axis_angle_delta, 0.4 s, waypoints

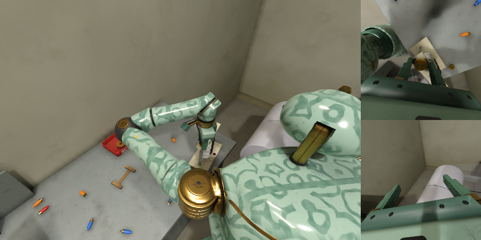R 520 -341 1008, 92 -20 -34, -21 -98 2, 110. L 373 161 978, 0 0 -100, 100 6 0, 43. Base. Camera -115 312 1594, 72 -8 -69, -11 -99 1

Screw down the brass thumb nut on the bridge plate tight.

right position: 0.0 0.0 0.0; rotation: -0.70 -0.71 -0.08 0.1
left position: 0.0 -0.1 0.0; rotation: 0.03 0.04 1.00 11.4; gripper: 0.0
base: 0.0 0.0 0.0
